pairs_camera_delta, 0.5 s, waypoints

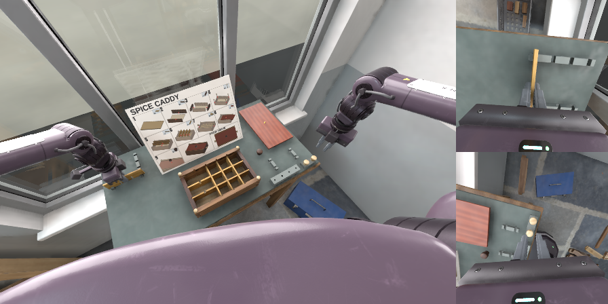R 378 -22 672, 0 53 85, 75 56 -35, 17. L -436 111 709, -1 53 85, -49 -74 46, 5. Base. Camera 711, 0 -52 -85

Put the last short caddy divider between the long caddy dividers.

R: position x=+0 y=+0 z=+0 | L: position x=+32 y=-37 z=-69 rotation rx=+0.2 ry=+4.6 rz=+7.4 grip=-5 | base forward=+0 left=+0 turn_left=+0.0
